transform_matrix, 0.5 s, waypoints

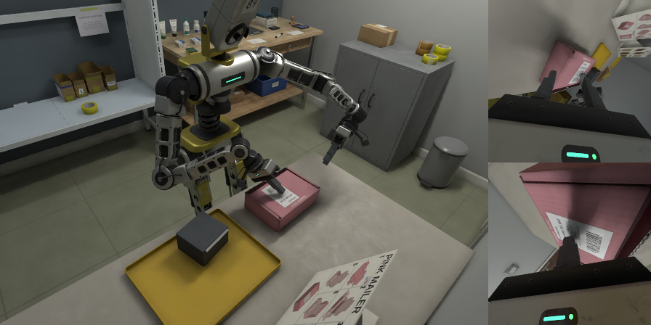R 445 -79 948, 62 37 -69, -74 1 -67, 0. L 489 123 1000, 3 -76 -65, 27 -62 74, 50. Base. Camera 884 -741 1684, -54 57 -62, 70 71 4
right matrix: 0.241 -0.743 0.624 0.445 -0.929 0.011 0.371 -0.079 -0.282 -0.669 -0.687 0.948; gripper: 0.000
left matrix: 0.963 0.267 0.034 0.489 0.197 -0.616 -0.763 0.123 -0.183 0.741 -0.646 1.000; gripper: 0.050
base: 0.000 0.000 0.000

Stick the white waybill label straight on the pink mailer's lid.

right matrix: 0.241 -0.743 0.625 0.482 -0.928 0.011 0.371 -0.079 -0.283 -0.670 -0.687 0.941
left matrix: 0.963 0.266 0.034 0.489 0.197 -0.616 -0.763 0.123 -0.182 0.742 -0.646 1.000
